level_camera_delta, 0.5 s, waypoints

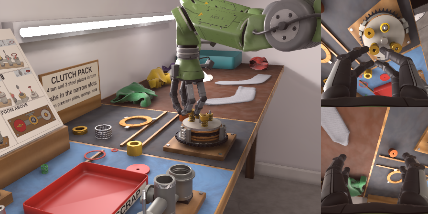R 107 250 1184, -1 100 0, -14 0 -99, 126, tips 18 -74 147, 18 74 147, -18 74 147, -18 -74 147. L 72 286 893, 0 100 0, 53 0 -85, 24, tips 18 19 147, 18 -21 147, -18 -8 143, -18 9 143. Base. Camera 391, 0 29 96, 100 1 0

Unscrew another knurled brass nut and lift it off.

R500500500 L501499519500634500504t500503500i500499500m500486503r500512503 B500500500
